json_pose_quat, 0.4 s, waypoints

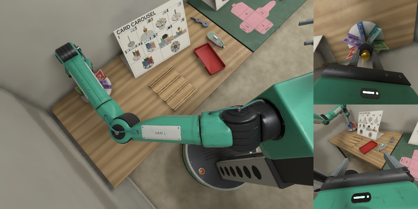R 400 -342 1037, 35 87 -35, 92 -39 -5, 110. L 562 723 930, 0 0 -100, 4 100 0, 37. Base. Camera 44 525 1767, 31 -10 -95, -32 -95 0
{"right": {"position": [0.400, -0.342, 1.037], "rotation": [0.333, -0.692, -0.443, -0.463], "gripper": 0.110}, "left": {"position": [0.562, 0.723, 0.930], "rotation": [0.002, 0.019, 1.000, -0.002], "gripper": 0.037}, "base": [0.000, 0.000, 0.000]}

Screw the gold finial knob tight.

{"right": {"position": [0.400, -0.343, 1.037]}, "left": {"position": [0.562, 0.722, 0.930], "rotation": [0.001, 0.231, 0.973, -0.003], "gripper": 0.016}, "base": [0.000, 0.000, 0.001]}
